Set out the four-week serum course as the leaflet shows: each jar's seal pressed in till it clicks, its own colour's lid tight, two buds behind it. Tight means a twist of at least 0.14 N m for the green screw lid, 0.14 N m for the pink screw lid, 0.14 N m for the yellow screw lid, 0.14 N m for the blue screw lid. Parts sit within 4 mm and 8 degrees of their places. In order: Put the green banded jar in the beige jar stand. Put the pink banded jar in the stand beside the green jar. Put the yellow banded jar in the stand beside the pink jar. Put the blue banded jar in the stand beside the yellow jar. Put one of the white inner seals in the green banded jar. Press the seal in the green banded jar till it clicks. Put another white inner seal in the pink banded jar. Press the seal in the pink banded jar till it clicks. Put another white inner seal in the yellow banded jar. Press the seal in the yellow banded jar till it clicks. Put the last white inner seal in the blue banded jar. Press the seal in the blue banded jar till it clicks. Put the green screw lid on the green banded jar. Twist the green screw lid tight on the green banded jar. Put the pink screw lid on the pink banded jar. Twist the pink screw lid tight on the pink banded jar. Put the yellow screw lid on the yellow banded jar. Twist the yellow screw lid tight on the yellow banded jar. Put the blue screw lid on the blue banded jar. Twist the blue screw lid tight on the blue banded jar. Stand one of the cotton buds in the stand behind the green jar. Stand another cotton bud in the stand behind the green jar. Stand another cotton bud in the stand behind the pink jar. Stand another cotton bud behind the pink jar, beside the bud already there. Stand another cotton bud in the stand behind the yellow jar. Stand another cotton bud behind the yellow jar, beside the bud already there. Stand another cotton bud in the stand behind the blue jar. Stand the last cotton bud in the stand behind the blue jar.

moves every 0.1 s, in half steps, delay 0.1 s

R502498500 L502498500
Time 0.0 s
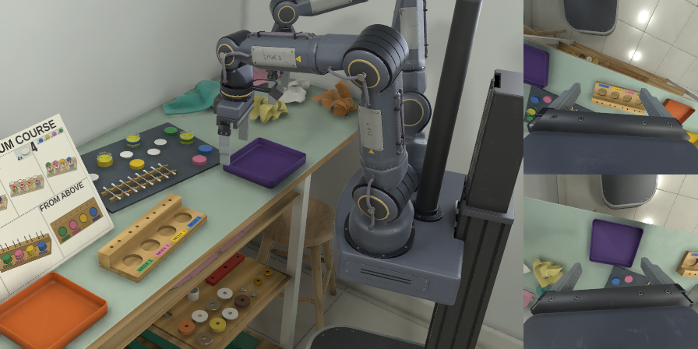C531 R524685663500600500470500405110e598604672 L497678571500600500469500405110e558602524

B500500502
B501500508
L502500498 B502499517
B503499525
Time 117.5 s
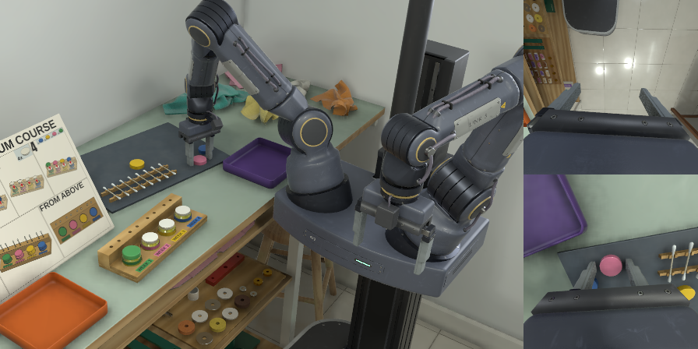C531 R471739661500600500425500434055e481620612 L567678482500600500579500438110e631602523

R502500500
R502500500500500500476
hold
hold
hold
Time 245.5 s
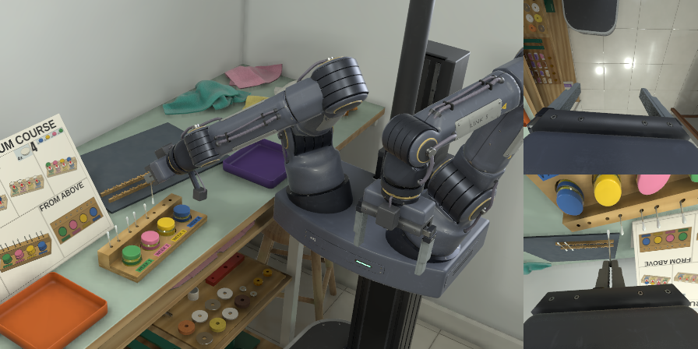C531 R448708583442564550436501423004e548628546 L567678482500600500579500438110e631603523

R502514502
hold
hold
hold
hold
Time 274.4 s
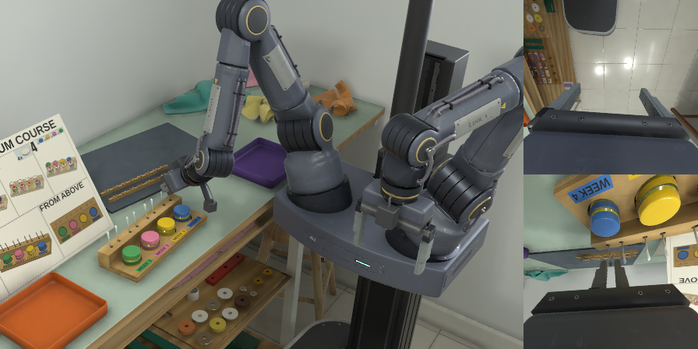C531 R456720597449566555428502431013e499609593 L567678482500600500579500438110e631602523

R519472481500500500540
R522470475500500500540
R516466469496498498540
R507460460493492490540
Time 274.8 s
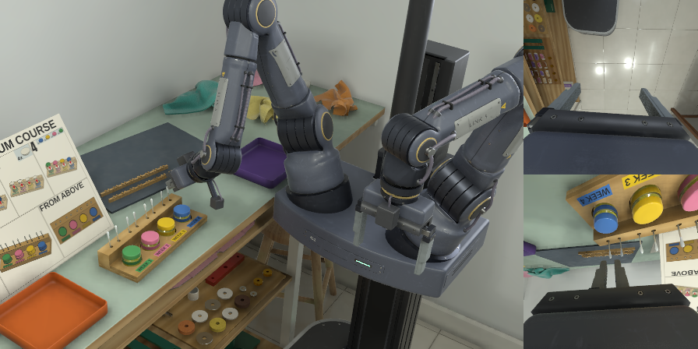C531 R461713592449566555428502430013e504606597 L567678482500600500579500438110e631602523

R493454453487486483540
R483454453483482481533
R477454450483480479500
R477454446483482479500
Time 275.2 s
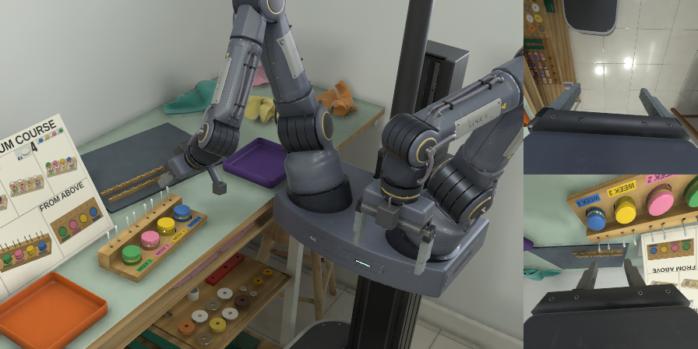C531 R459705583451575544435503424053e507604607 L567678482500600500579500438110e631602523

R479456447483482481500
R477458450483482481500
R480464463485484483500
R486472473489488487500
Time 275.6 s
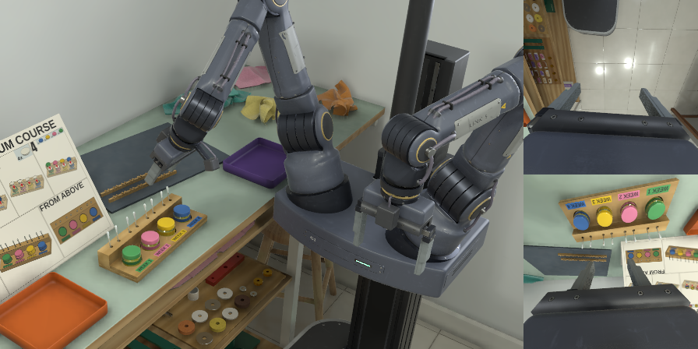C531 R453695570460588526448501415060e509603615 L567678482500600500579500438110e631602523

R493484486492494494500
R498494496498498498500
hold
hold
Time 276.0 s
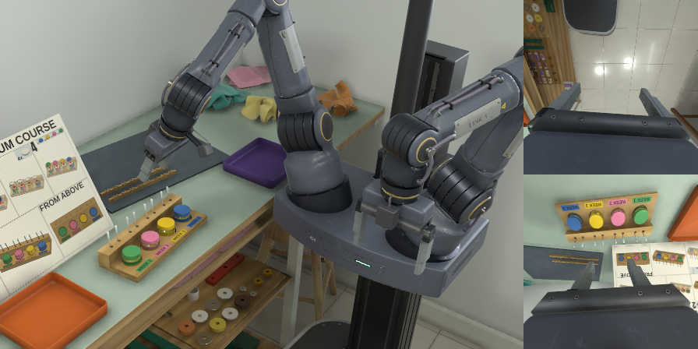C531 R452692567463591520452500413060e509603615 L567678482500600500579500438110e631602523

hold
hold
R502500502
hold
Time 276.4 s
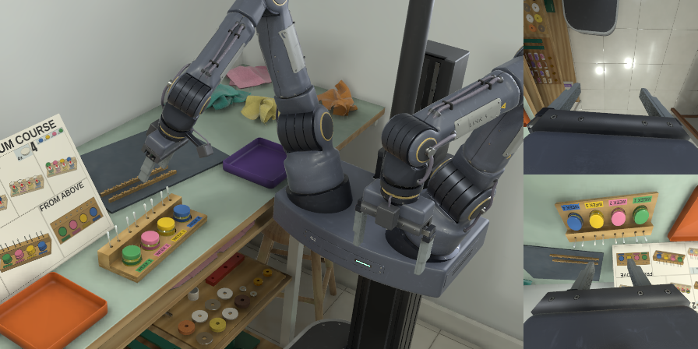C531 R452692567463591521452500413060e509603615 L567678482500600500579500438110e631602523

R502500502
hold
hold
hold
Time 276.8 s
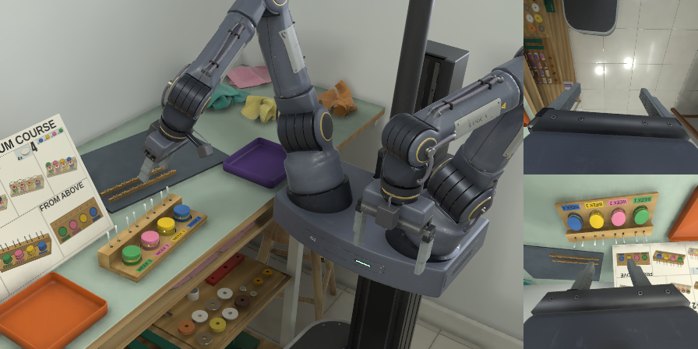C531 R452692567463591521452500413060e509603615 L567678482500600500579500438110e631602523

done
